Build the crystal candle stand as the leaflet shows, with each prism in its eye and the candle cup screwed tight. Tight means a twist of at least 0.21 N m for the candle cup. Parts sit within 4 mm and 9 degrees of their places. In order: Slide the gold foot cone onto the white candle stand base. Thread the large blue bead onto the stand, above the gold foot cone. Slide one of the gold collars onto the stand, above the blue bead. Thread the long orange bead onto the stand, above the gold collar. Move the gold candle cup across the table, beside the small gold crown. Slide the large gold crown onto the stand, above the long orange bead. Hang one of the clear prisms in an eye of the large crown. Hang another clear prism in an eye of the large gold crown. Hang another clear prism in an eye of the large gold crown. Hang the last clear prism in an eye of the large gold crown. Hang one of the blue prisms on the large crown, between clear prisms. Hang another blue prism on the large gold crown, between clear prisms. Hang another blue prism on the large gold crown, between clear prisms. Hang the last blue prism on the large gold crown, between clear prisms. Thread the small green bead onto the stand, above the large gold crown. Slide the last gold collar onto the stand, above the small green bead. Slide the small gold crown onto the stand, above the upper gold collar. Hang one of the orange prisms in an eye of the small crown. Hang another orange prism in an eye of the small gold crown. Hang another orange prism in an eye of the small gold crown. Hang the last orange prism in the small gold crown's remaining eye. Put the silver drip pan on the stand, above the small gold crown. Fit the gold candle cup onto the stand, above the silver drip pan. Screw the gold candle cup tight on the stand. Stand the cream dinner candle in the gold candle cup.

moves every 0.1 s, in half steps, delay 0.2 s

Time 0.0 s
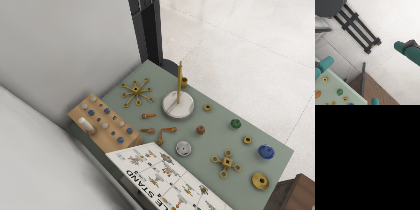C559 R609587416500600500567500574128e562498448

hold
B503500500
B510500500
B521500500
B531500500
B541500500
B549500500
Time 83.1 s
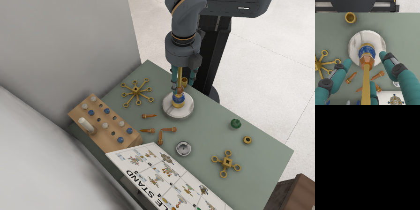C559 R513630350500600500600500501065e533502366

R500448500
R500450500
R499450498
R500450500
R498448501
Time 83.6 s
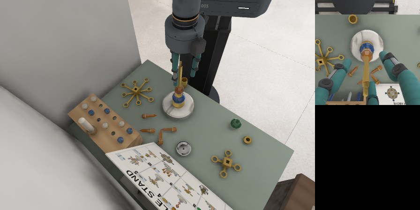C559 R513616351500600500600500501065e541494373

R498448501
R500450500
R500450500
R500452500
R500460500
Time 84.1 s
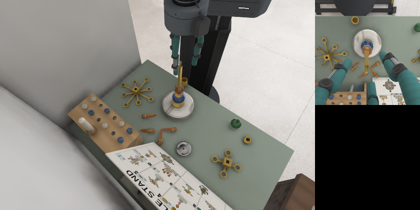C559 R513602351500600500600500501065e548489379

R499474498
R499488498
hold
hold
hold
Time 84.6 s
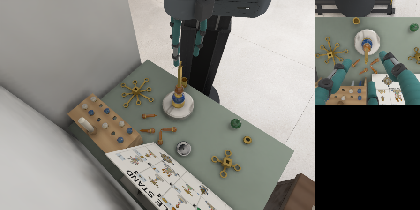C559 R513595351500600500600500501065e551488381

R502500511500502500500
R506500522500508500500
R511502538500516500500
R515502554502522499500
R517502564502524499500
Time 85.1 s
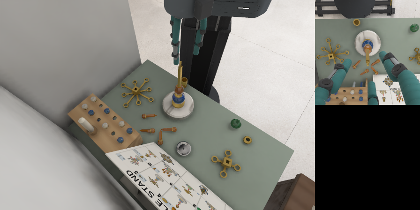C559 R513595354500600500600500497065e553487384

R518502566500526500500
R518504566500526500500
R519508563502526499500
R517522557503526498500e513504518
R514536547504524500500e497508515
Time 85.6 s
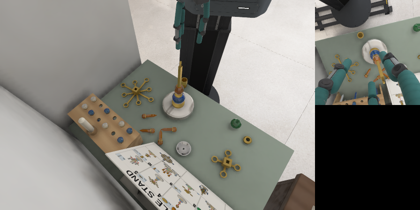C559 R518596371500600499597500474065e561485391

R511548535503518501500e478512510
R503554517501512502500e468516500
R499562505503508501500e459520494
R500562500503508501500
R503558501501508502500
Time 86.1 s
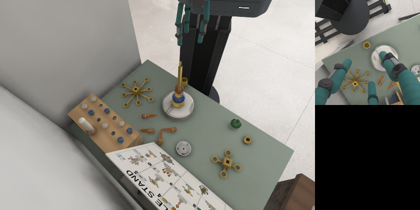C559 R521607380501600499591499458065e554489393

R500558500500508500500
R499558498500508500500e456534489
R500558500498508501500e463538492
R502558503499506503500e462540487
R500560500501506502500
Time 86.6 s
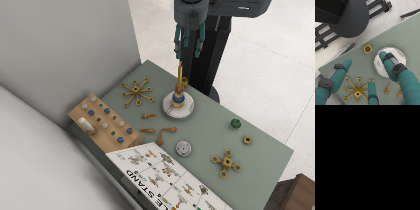C559 R521624379501600500587499451065e541497388

R499560498500508500500
R500560500498508501500
R499558503499508503500e452546482
R500558500498508501500e450548478
R499558498500508500500e459554485
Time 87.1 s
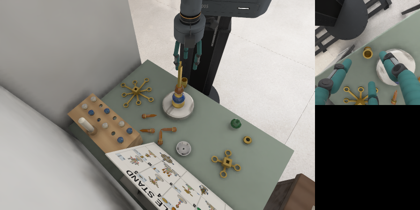C559 R521640380501600500584500445065e529510383

R499554498500506500500
R501540502500504500500
R501528502498504501500
R500514500
R500504500
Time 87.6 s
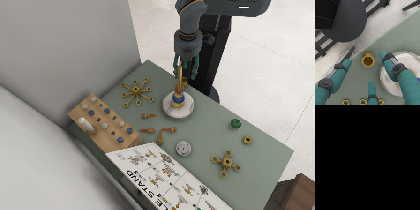C559 R521654380501600500580499440065e521522380

hold
hold
R500508500
R499514498
R499518498
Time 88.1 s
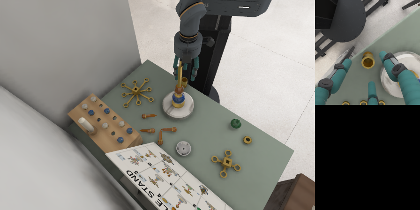C559 R521655380500600499580500440065e520523380

R499518498
R502520499
R501520497
R499522498
R499520498
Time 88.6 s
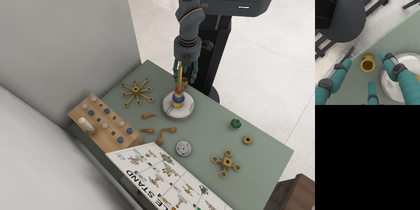C559 R521660379500600500580499439065e518528379

R500520500
R500518500
R500518500
R499516498
hold
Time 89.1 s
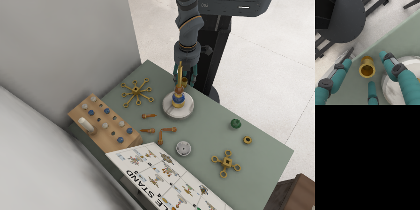C559 R521666379500600500580499440065e516533378

R500502500
R501500502503500501462
hold
R500500500500500500500
hold
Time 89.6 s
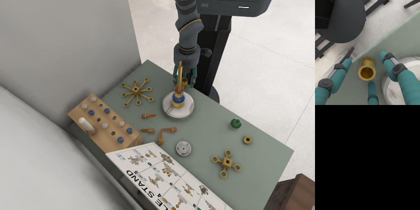C559 R521667379500600501580500440063e517535377

R500500500
hold
hold
hold
hold
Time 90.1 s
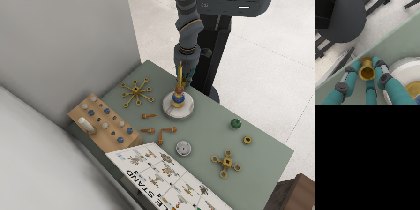C559 R521667379500600500580500439031e517535377

R500500500500500500496
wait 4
R500490500
R501478502
R503466501
R503460501
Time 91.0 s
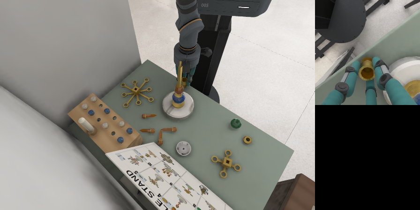C559 R521665379500600500580500439031e517532377

R504456500
R508454498500498500500
R518458487500496500500
R531466475502494499500
R540478462500492500500
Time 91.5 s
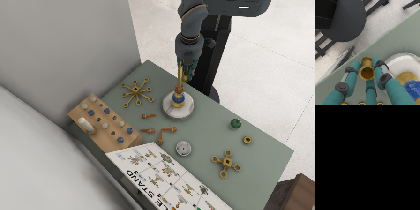C559 R523654378500600500580500441031e523521378

R548488455499492498500
R551494453499490498500
R550496452500490500500
R550496452500490500500
R547494449497490499500
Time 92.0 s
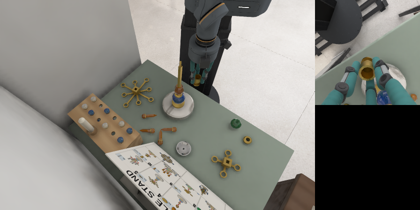C559 R536650367500600501585501447031e538517367

R540494446497488499500
R534496443500488500500
R526500438500488500500
R516500433500488500500
R508500430500486500500
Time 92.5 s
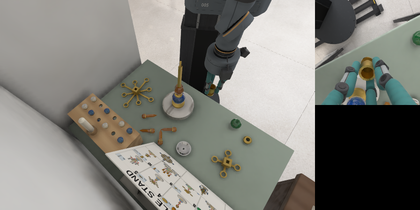C559 R546649351500600500590500457031e551517358

R505500430498486501500
R504500428497488499500
R502502429497488499500
R501502430499488498500
R502502429498488501500
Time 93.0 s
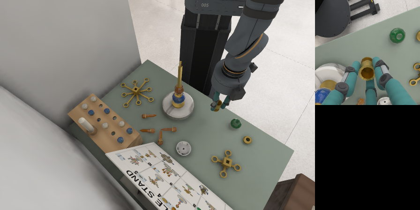C559 R548650333500600501595500468031e555520349

R502506432498488501500
R501510439497488499500
R500522456499490498500
R497532472
R499536487498498501500e501536490
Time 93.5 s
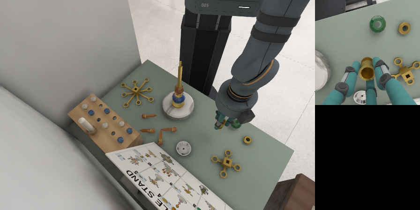C559 R548653316500600501598500478031e557526340

R500532496
R501532502
R498530501
R500524500
R500516500
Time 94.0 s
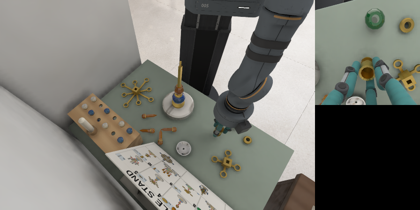C559 R548662314500600501598500479031e556535337

R500512500
R500510500
R500510500
R500510500
R501510502
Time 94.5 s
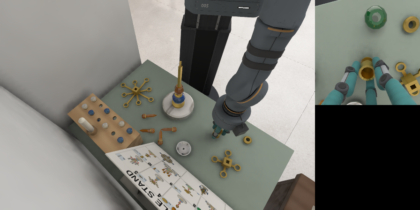C559 R548666314500600500598500479031e556538336

R501508502
R500504500
hold
hold
R500502500500500500535
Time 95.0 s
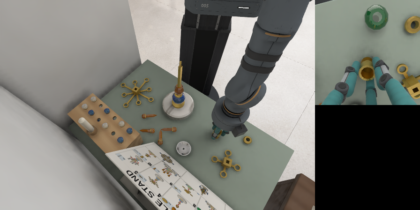C559 R548667314500600500598500479031e555539336

hold
hold
hold
hold
hold
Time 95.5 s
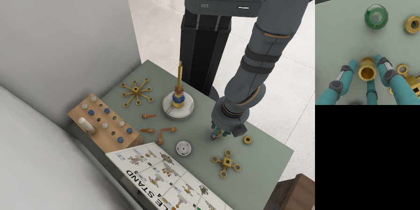C559 R548668314500600500598500479052e555539336

hold
hold
R500494500
R500482500
R500468500
R500454500
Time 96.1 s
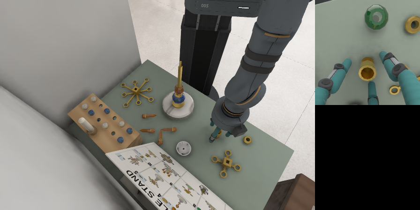C559 R548667314500600500598500479066e556538336

R500446500
R498444501
R484444500500502500500
R460440498500506500500
R435440496502508499500
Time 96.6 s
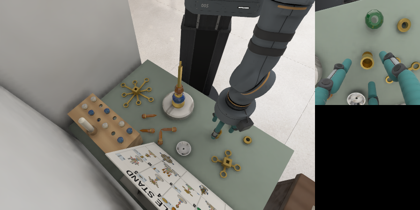C559 R548653314500600500598500479066e556526341

R421442496502510499500
R415446494502510499500
R414446495500512500500
R413448498500512500500
R414448500500510500500
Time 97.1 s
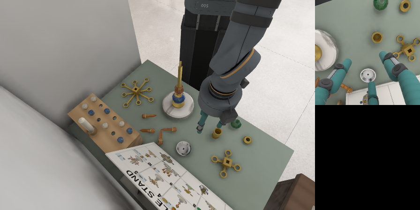C559 R529638313500600500596500471066e544516345

R414456507500510500500e456488519
R412466524503512501500
R416478543503514501500
R419488555500514500500
R420496566500512500500
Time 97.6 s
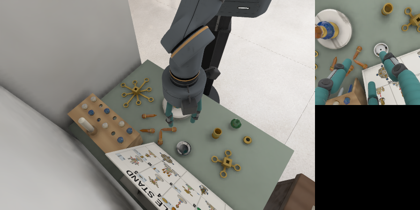C559 R506626317500600500592500461066e531512351

R421498567500512500500
R426500567501512502500
R428504568501512502500
R430510571500510500500
R436518573500508500500
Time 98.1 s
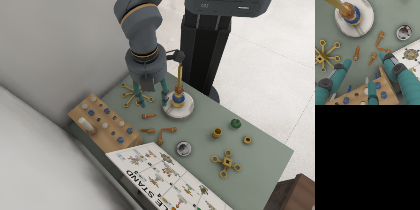C559 R485625334500600500587500450066e517510360

R447528575501506502500
R459538575501504502500
R468544572
R471550573e462530534
R473552572
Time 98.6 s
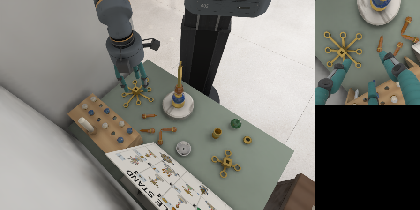C559 R470632354500600500584500445066e504514369

R476550570
R480550556
R485552537
R492552518
R498550508
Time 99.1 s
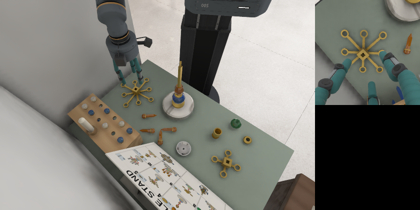C559 R464646371500600500584499445066e493523378

R501542502
R500534500
R499522498
hold
hold
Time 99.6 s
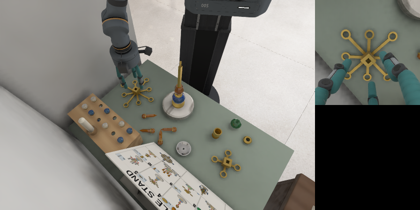C559 R463658373500600500584500445066e489531377

hold
hold
R500506500
R500512500
R500516500
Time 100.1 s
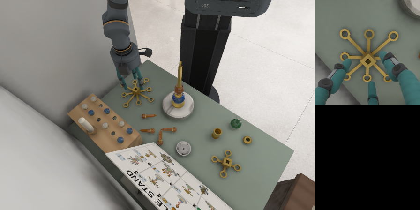C559 R463659373500600500584500445066e489532377

R498516501
R500518500
R500516500
R500516500
R499516498
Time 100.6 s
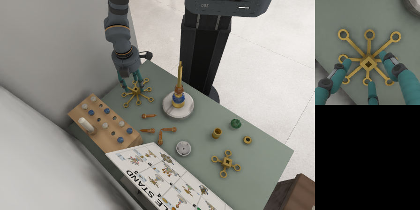C559 R463663373500600500584500445066e487536377

R499516498
R500518500
R500518500
R498516501
R498514501
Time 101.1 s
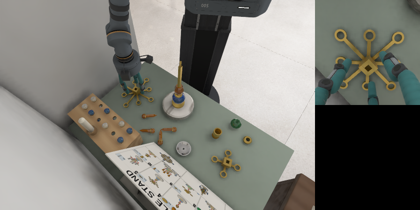C559 R463668373500600500584500445066e486540377

R498512501500502500500
R500508500
hold
hold
hold
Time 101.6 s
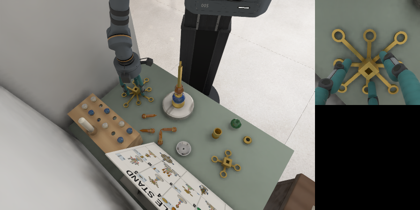C559 R463670373500600500583500444066e485542377

R500500500500500500462
hold
hold
hold
hold
hold
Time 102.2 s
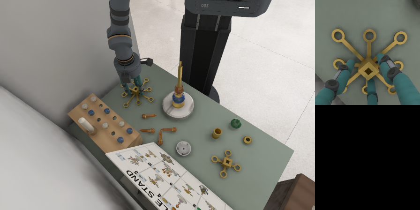C559 R463670373500600500583500444044e485542377

hold
hold
hold
R500500500500500500494
hold
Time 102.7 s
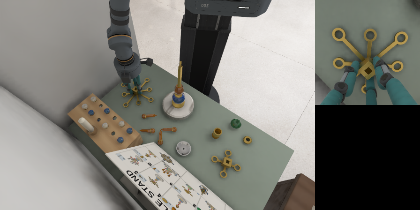C559 R463670373500600500583500445032e485542377

hold
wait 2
R500490500
R500480500
R502470499
R502462499
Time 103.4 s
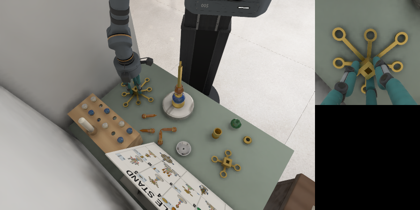C559 R463669373500600500583500445032e485540377

R502456499
R503454498
R505442497500502500500
R510430494499504498500
R510422494500504500500e540442502
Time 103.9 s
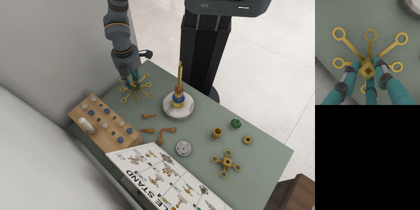C559 R464657372500600500583500444032e490530377

R510420494500504500500
R511420496502504499500
R509420495501504497500
R510422494499504498500
R511422496500504500500
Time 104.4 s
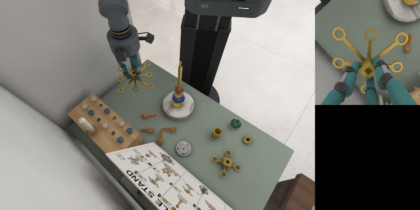C559 R466635370500600500581500441032e501514378

R511422496500504500500
R510422494502506499500
R508422493
R508422493500504500500
R510422494499504498500
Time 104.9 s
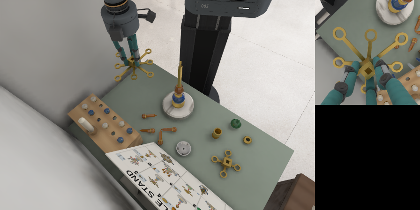C559 R469614369500600500578500438032e512501379

R515422494499504498500
R520428491500504500500
R530438484500504500500
R544452481
R556466476
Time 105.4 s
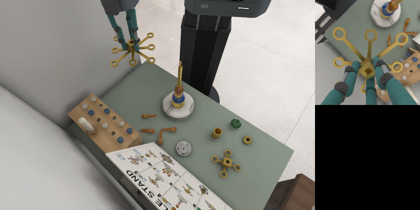C559 R474595367500600500576500435032e524493381

R560482476502502499500
R562494475
R561498473
R561496473
R561498473
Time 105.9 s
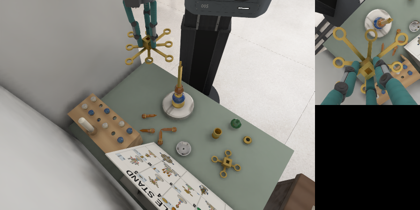C559 R490590360500600500575500434032e538489381

R562498475
R562498475
R560498476
R552506481
R538510485
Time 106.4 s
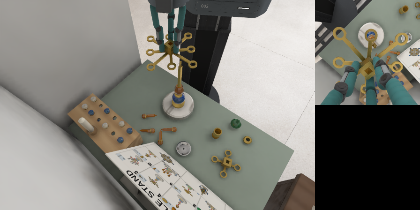C559 R507590353500600501575500434032e549488382

R521514492
R507516496
R500516500
R498512501
R501506502
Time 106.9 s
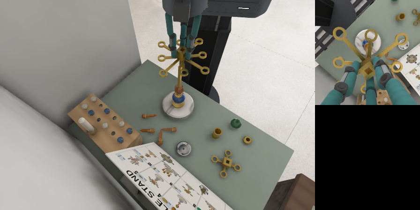C559 R512595351500600500575500434032e551488381

hold
R500498500
hold
hold
R498502501498498501500
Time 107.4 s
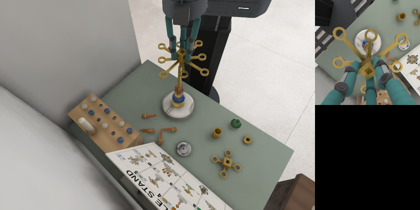C559 R512596351500600500575500434032e550489381

R498506501498496501500
R501508502500496500500
R500510500
R500510500500498500500
R500508500
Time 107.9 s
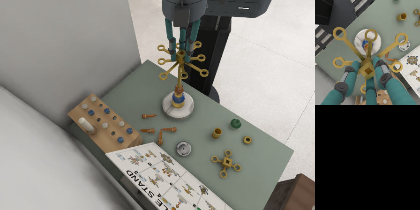C559 R512598351500600500577500436032e549489380

R498508501
R498508501
R500508500
R500508500
R501508502
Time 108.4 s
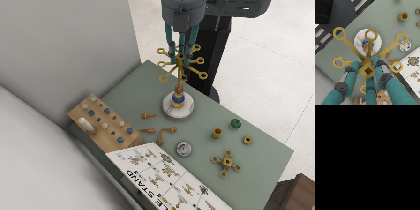C559 R511600351500600500577500436032e548490379

R501508502
hold
hold
hold
R501498497
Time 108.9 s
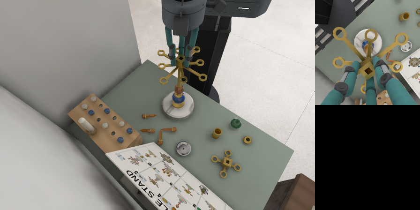C559 R512602351500600500577500436032e547490379

R501500497
R500502500
R500502500
R501502502
R501504502
R500504500
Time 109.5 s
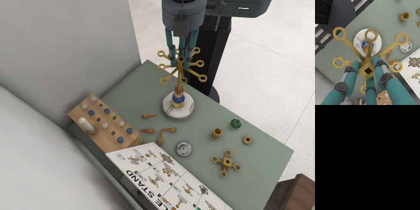C559 R512603351500600500577500436032e547490378

R500504500
R500504500
hold
R503502501
hold
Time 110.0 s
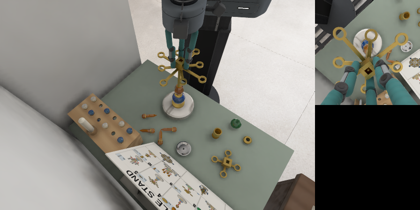C559 R511605351500600500577500436032e546491378

hold
hold
R502502499e502508499
R500508500
R500512500
R500514500
